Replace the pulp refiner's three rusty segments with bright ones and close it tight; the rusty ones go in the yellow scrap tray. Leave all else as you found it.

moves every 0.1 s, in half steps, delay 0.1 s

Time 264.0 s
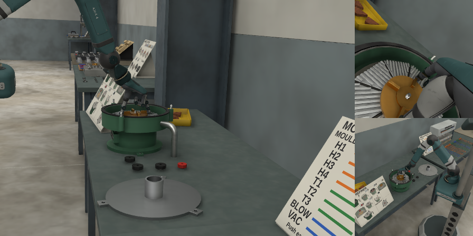C514 R462585637494599512593501537065t514494625i515602625m506545563e403455595

R500498500i500495501
R500484500
R502464499t500499500m500499511
R509440490i500499501m500499508
R521430477497504499500t501503500m500500509
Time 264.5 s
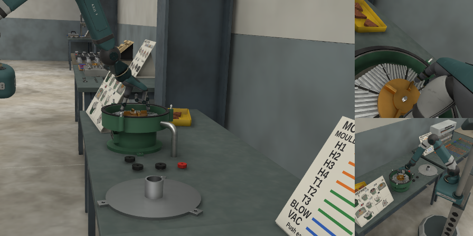C514 R462580637494599512593501536063t514493625i515598626m506543569e402453594

R545450450497510499500
R566478422495514498500i500501500
R578500407495516498500t500503500
R581506400495516498500t500508500
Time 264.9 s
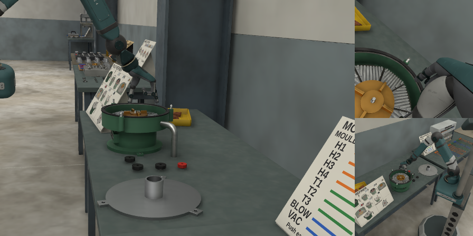C514 R472572626496599510596501530060t515497625i515600625m506544574e399448587

R581506393492516497500t500509501i501490502m500500499
R581506389492514497500t500501499i501498500m500499500
R582510391492514497500t500501499i500492499
R581518395493514498500t500506499i500494498
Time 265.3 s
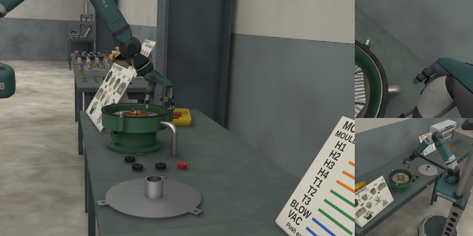C514 R489573605499600505598500519051t515503625i515595626m506543574e407452579

R573536402493512498500t500505500i500491499
R564558411495510498500t500505500i500490500m500501500
R551586428495508498500t500504500i500494500
R542606447t500504500i500495500
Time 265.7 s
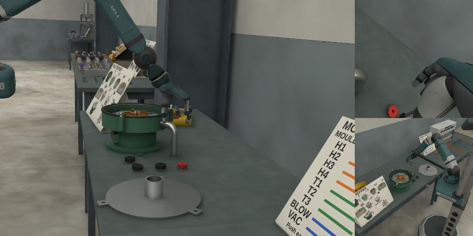C514 R503582586499600501599501510040t515509624i515583625m506543574e417461572

R524614469497502499500t500504500
R508606486t500502500i500497500
R499580496t500510499i500489499m500500498
R497550499t500502500i500499500m500499500
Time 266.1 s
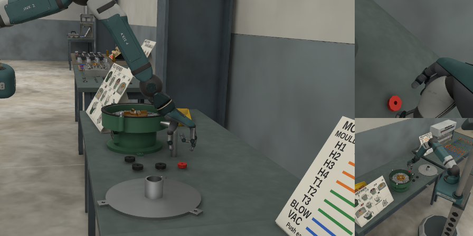C514 R507604581499600500600501509033t515513624i515579625m506544574e428478570

R499524498i500503500
Rm500500501
Rt500498500
hold
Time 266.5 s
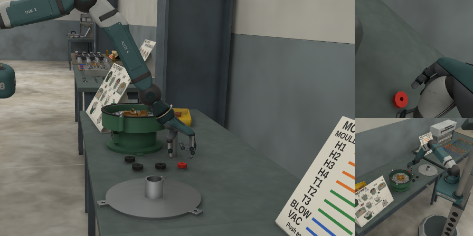C514 R507609580500600500600501509032t515515624i515579625m506544574e430483570

R500502500
R500508500
R503516501
R504528500
R503534501
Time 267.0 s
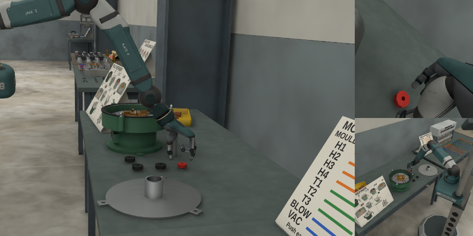C514 R508611581500600500600500509032t515514624i515579625m506544574e430484570

R500532500
R501522502
R500512500
R500504500
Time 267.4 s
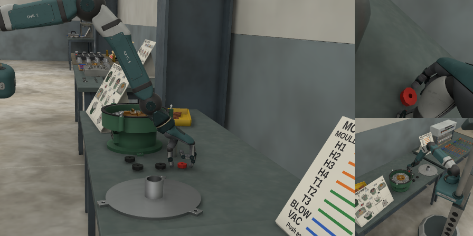C514 R508617581499600500600501509033t515514624i515579625m506544574e432490570

hold
Rt500506500i500495500
hold
Ri500495500
Rt500504500i500496500
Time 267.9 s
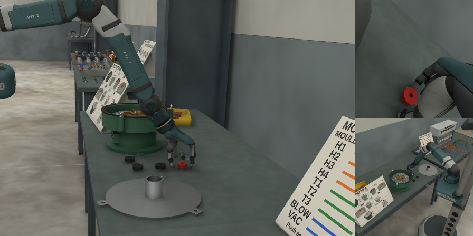C514 R508617581500600500600500509027t515518624i515576625m506544574e432490570

Rt500504500i500496500
Ri500496500
Rt500504500i500496500
Rt500504500i500496500
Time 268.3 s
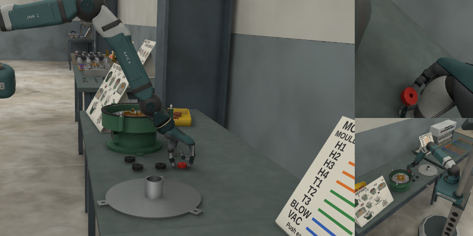C514 R508617581500600500600500509020t515522624i515571625m506544574e432490570

Rt500504500i500496500
Rt500504500i500496500
Rt500501500i499500500
Rt500507498i501493498m500500499
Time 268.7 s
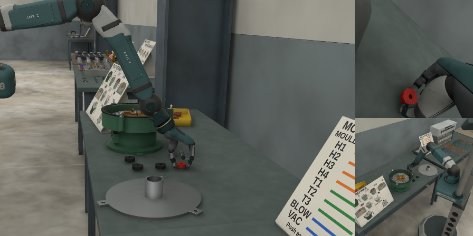C514 R508617581500600500600500509015t515526625i515568625m506544574e432490570

Rt501514496i502486496m500500497
Rt501519494i503482494
Rm500500497
R500496500i502482495m500500497
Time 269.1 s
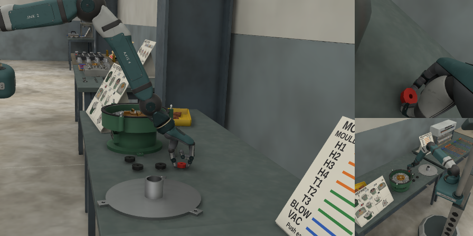C514 R508617581500600500600500509012t515528624i516567625m507544572e432490570

R502484499m500500497
R503466501m500500497
R499436503
R492408507m500500497
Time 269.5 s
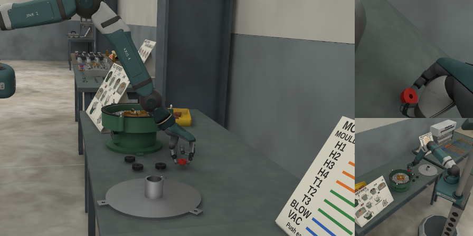C514 R508612581500600500600500509012t515528624i515567625m507544568e431488570

R481388516500498500500
R468384528500494500500m500500497
R457390545500490500500
R449404561500486500500
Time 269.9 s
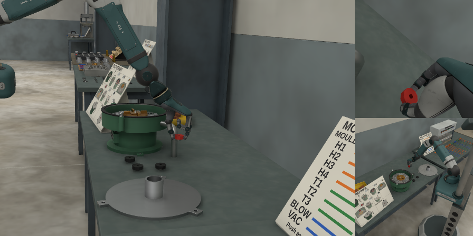C514 R504590585501600500599499512012t515528624i515567625m507544565e423470571

R440428577499484503500i503481494m500501498
R433448586499482503500
R426462596501478502500
R420470602500476500500
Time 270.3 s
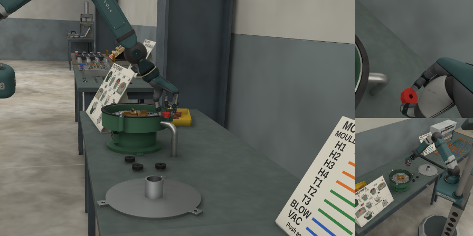C514 R491576600500600500597500524013t515528624i515567625m507545563e411456576

R420476602501476502500
R422476602501476502500
R424472603501476502500
R426470602501476502500
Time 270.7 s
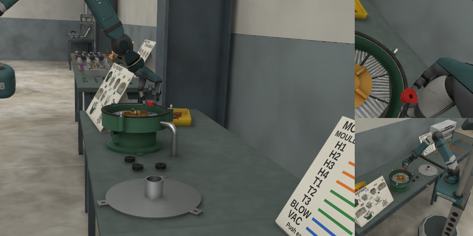C514 R475570619501600500592500540013t515528624i515567625m507545562e401449583

R433492591501478502500
R444520576500480500500
R463538549500488500500
R482536524
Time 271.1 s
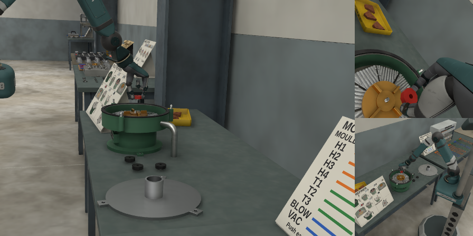C514 R463570636501600499585500553013t515528624i515567625m507545562e395446589

R491520510
R495506504500500500500
hold
R501500502500500500500
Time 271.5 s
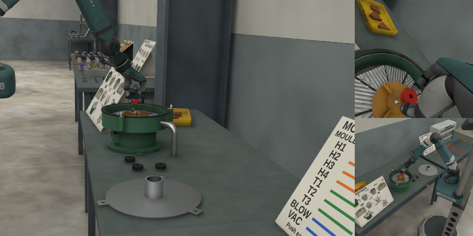C514 R461574637500600500584500554013t515528624i515567625m507545562e397449592

R501502502
R501514504
R502524506
R502530506
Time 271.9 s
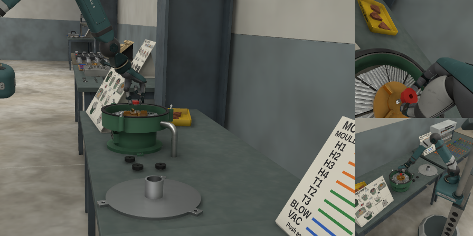C514 R462576638500600500584500554013t515528624i515567625m507545562e398449593

R501530502
R501520502
R503510501
R501504502
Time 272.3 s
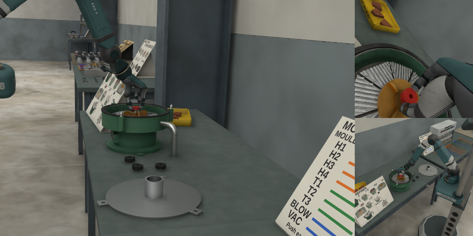C514 R462581639500600500584500554013t515528624i515567625m507545562e401453595

R496502501500498500500
R494502500
R493502498
R497504497
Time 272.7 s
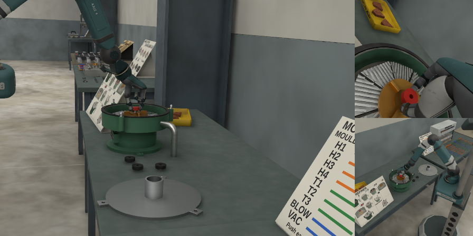C514 R462581639500600500584500554013t514528624i515567625m507545562e401453595

R499504496500502500500
R501504497
R503506501
R501506502500500500500
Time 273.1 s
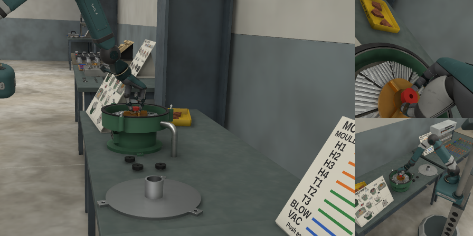C514 R462581638500600500584500554013t515528624i515567625m507545562e401453595

R499508503
R499508503
hold
hold
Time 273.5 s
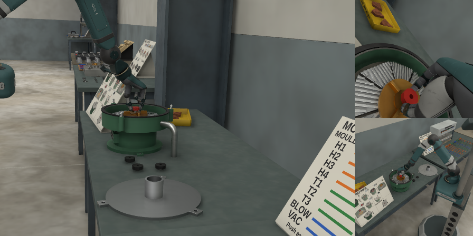C514 R462581639500600500584500554013t514528623i515567625m507545562e401453596

Rt502509498i502490497
Rt501500500i500499500
Rt500498500i500502500
R498508501t500496500i500504500
Rt500496500
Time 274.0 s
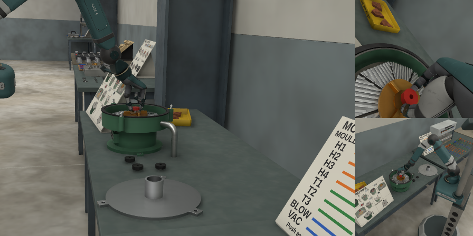C514 R462581639500600500584500554014t514527623i515567625m507545562e401454596

Ri500504500
Rt501496501i500505501
Rt501496501
R483504505500496500500t501495501i500504501
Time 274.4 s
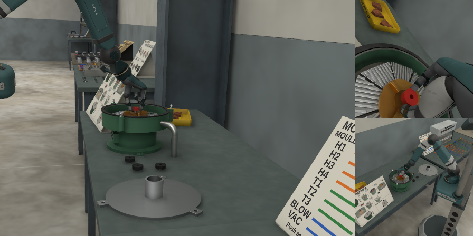C514 R462581639500600500584500554017t513526623i515570625m507545562e401454596

R458500514500492500500i500504500
R459498505t501495501i500502500
R490498480500502500500i500499500
R522500457500510500500t501500500m500499503
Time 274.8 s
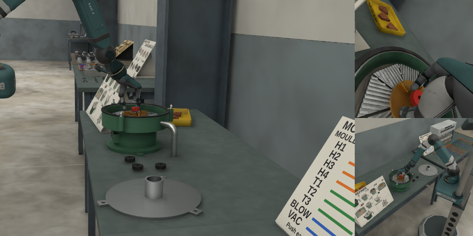C514 R456581640500600500582500557023t514521624i515574625m507545562e399452596

R536502443500514500500t500502500i499495500
R545502457499512503500i499489499
R556500495i499488499
R547500533500498500500i500497499m500500503
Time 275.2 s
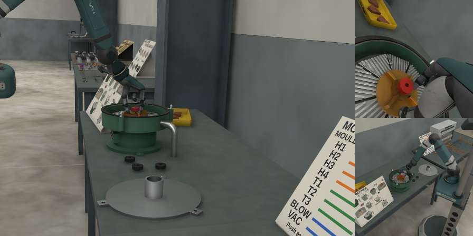C514 R462581632500600500586500551022t514522624i515574626m507544565e401452593

R510500548500492500500t500499500i500501500m500500506
R479500549502488499500t501499500i501503500m500500506
R465498553502488499500i500502500m500500505
R454500537502490499500t509505500m500500502
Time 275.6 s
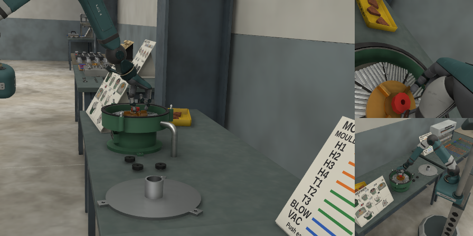C514 R466581640500600499584500554026t507517624i515572625m507544570e403455596

R440498500t509507500i501499500m499500502
R449498462500500500500t503511499i502490499m499500500
R485496446500508500500t501516497i502482496m500500497
R521498449500512500500t500517496i502483496
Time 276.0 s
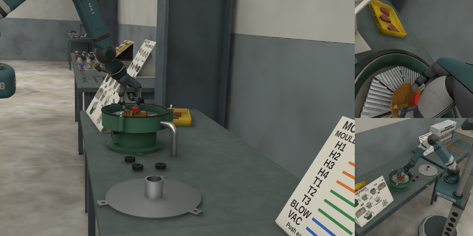C514 R456581641501600500582499557021t516522624i516571625m506543573e398452596

R538500442499514503500t499494501i497505500m500500502
R556500446499514503500i495510501m500500504
R582504473i491512501
R588504494502506499500i488510501
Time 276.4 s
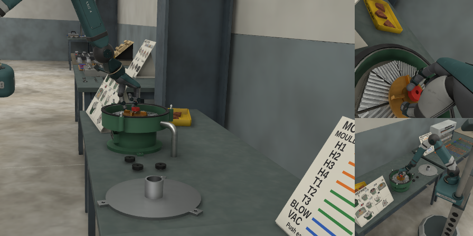C514 R456580638500600499585500553015t516526624i523568625m506543573e399451594

R536504514503496501500i495500500
R480498542499488498500i501497500
R456500563499486498500i502496499
R455498537502490499500
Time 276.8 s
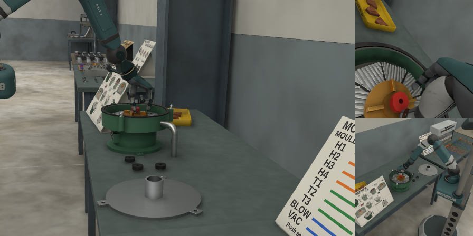C514 R465581640500600500584501554029t508516624i514576626m506543574e402455596

R446498493t506508500i500498500
R454496464500500500500t502502500i500499500
R490496452500508500500t500501500
R526500445500512500500t499499500
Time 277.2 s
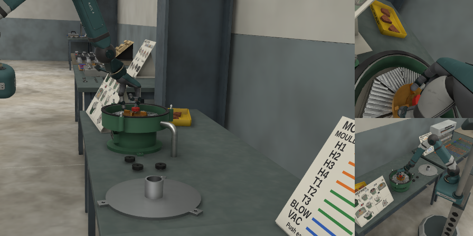C514 R455580642500600500582500558022t516521624i515573625m506543574e398452597

R541502441500514500500
R550502453498512501500i497493499
R561500491i499488499
R551500532500500500500i500496500
